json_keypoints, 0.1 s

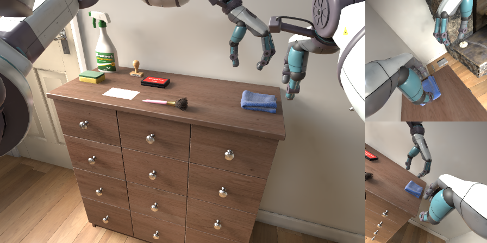R 780 -14 1084, 15 15 -98, 68 70 21, 45, tips 21 26 153, 30 91 155, 6 91 155. L 828 193 1074, 2 -2 -100, -70 71 -2, 55, tips 21 -21 153, 30 -96 155, 6 -95 154. Camera 285 -365 1300, 41 75 -52, 88 -47 3
{"right": {"points": [762.1, -31.9, 1200.8, 758.0, -36.2, 1076.7, 802.2, 8.7, 1090.4], "thumb": [21.2, 25.7, 153.5], "index": [29.7, 90.6, 154.8], "middle": [5.9, 90.6, 154.9]}, "left": {"points": [826.5, 195.1, 1194.3, 802.2, 219.6, 1073.4, 854.6, 166.2, 1075.2], "thumb": [21.2, -20.6, 152.9], "index": [29.9, -96.2, 154.6], "middle": [5.8, -95.5, 154.0]}}

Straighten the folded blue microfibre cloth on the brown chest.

{"done": true}
